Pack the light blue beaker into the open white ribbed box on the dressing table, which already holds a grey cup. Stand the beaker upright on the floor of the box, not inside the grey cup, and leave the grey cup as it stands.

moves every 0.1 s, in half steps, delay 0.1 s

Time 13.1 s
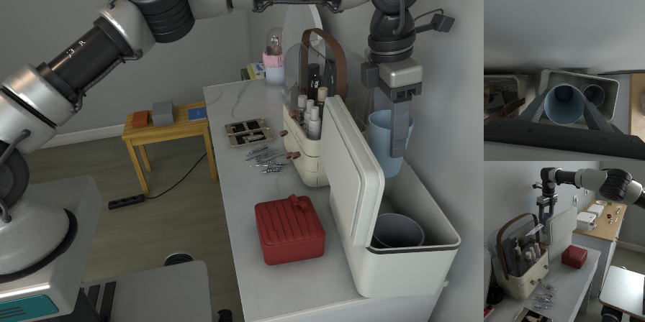C536 R562594383514599501501500400075e464520391

R499624498
R500622500
R497610499e509554516
R500592500e509550511
R500570500e508538508
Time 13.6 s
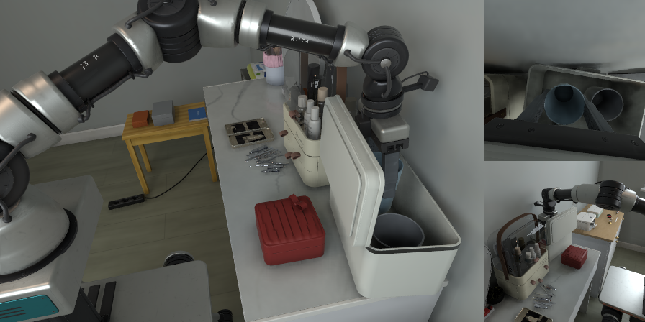C536 R562618383514599501501500400075e467530394

R500550500
R500534500
R500524500
hold
hold
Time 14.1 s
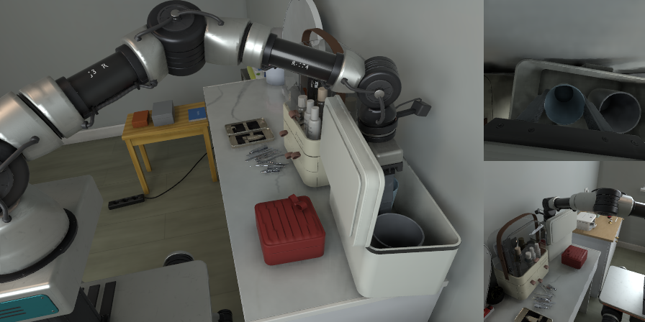C536 R562629383514599501501500400075e468536395

hold
R500504500500500500518
hold
hold
hold
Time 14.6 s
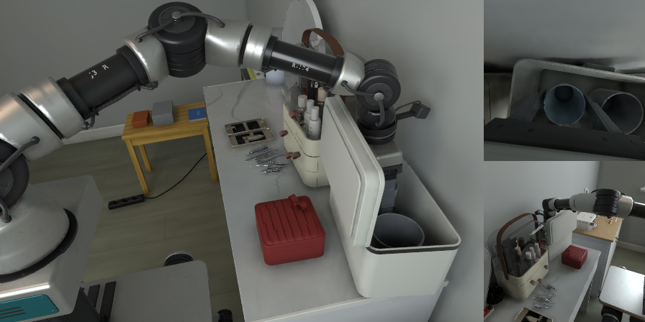C536 R562630383514599500501500400093e468536395

R500486500
R500460500
R500424500
R498390501
R500366500
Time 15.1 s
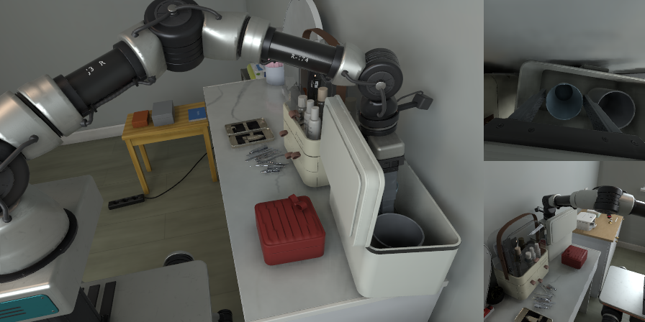C536 R562623383514599500501500400093e467533395

R500352500e485440487
R500348500500500500535
R499348498498500496500
R497348499499500492500
R497348497500500485500
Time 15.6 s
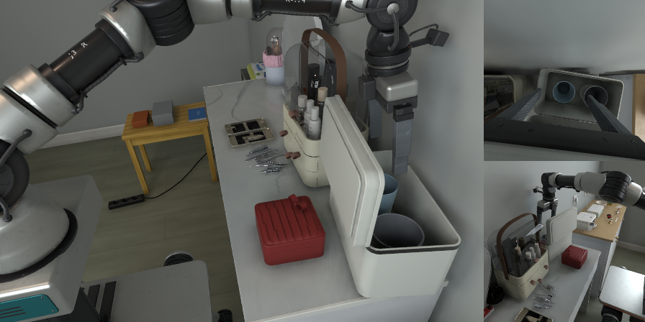C536 R562594383516599500501500400127e464521393

R493354499500500480500e449430503
R486364497500500480500e441434506
R481386497499500483500e442444508
R481412495500500485500e449454507
R482444495
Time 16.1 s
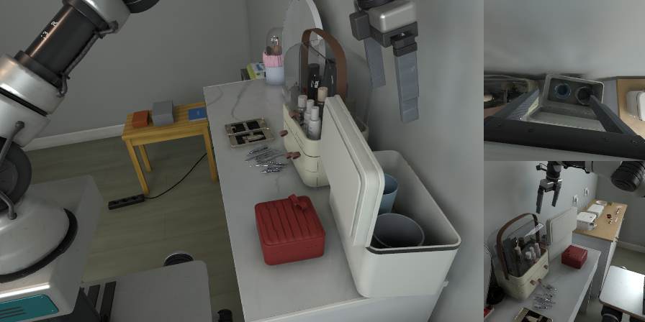C536 R560566382528596500501500400128e454507393

R488470499
hold
hold
hold
hold
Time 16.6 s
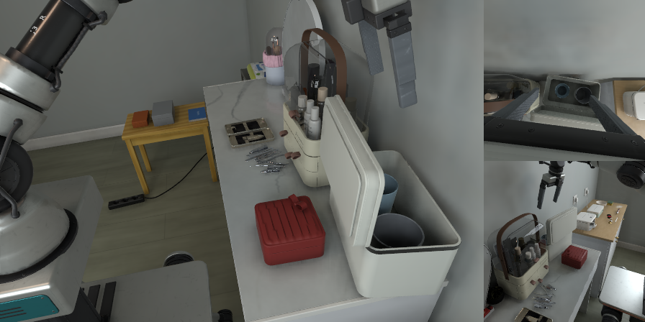C536 R558561382531595500501500400128e449503393

hold
hold
hold
hold
hold
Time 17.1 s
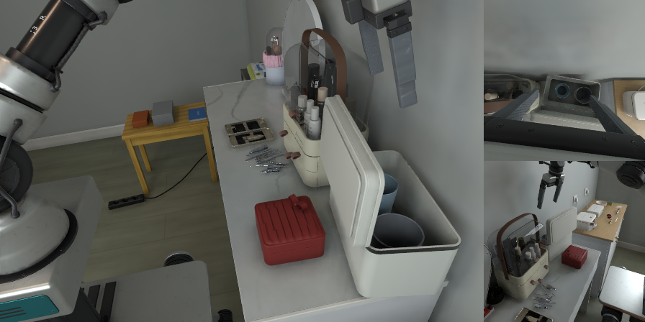C536 R558561382531595500501500400128e449503393

hold
hold
hold
hold
hold
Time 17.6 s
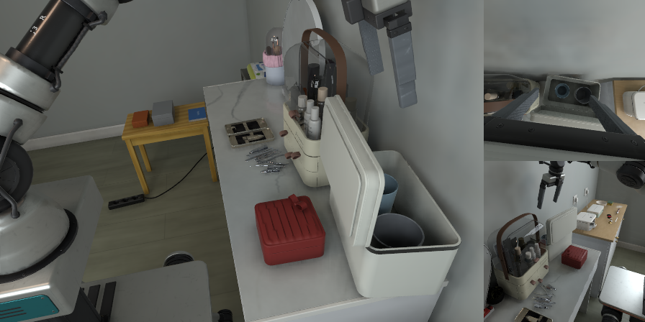C536 R558561382531595500501500400128e449503393

done
